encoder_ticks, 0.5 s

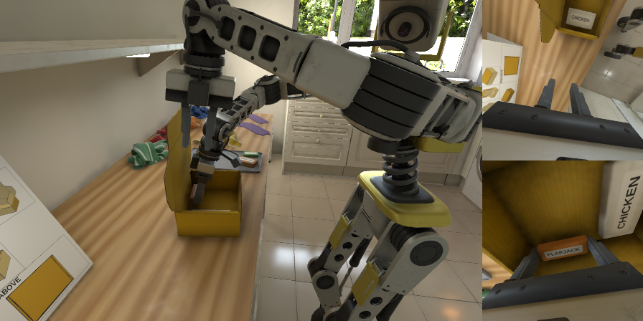R joints 81 11 -100 69 -108 69 -118, 558 -34 44, 26 0 -97, -1 100 0, 89. L joints 105 42 -85 81 95 -102 -51, 519 242 306, 11 0 -99, -99 1 -11, 30. Torso joints 450. Base. Camera 448 740 487, -2 -92 -40, -100 1 2
2972,2178,915,2832,822,2834,710,89,3244,2529,1087,2973,3127,888,1469,30,450,0,0,2048

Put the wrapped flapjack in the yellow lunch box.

2945,2167,902,2808,804,2808,718,103,3244,2529,1087,2973,3127,888,1469,30,450,0,0,2048
